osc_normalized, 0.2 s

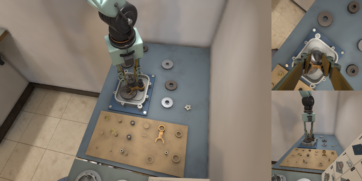R 659 -316 83, 5 3 -100, 50 -87 0, 39. Camera 213 -510 733, 50 20 -84, 23 -97 -10

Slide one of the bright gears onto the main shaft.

[0.000, 0.000, 0.000, 0.000, 0.000, 0.000, 0.43]
